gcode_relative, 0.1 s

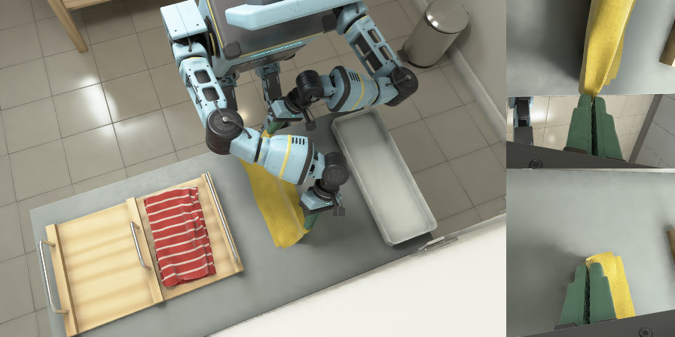R 677 -91 103, 43 -39 -81, -1 -90 43, 2. L 353 -80 104, 5 -50 -86, 0 -86 50, 2. Base. Camera 827 -370 1205, -32 16 -94, 35 93 4

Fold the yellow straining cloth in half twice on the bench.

T1 G91 G1 X0.7 Y9.1 Z-7.5 A-0.4 B-0.1 C0.1 S0.0
T2 G91 G1 X0.2 Y9.1 Z-7.3 A-0.8 B-0.1 C0.0 S3.0
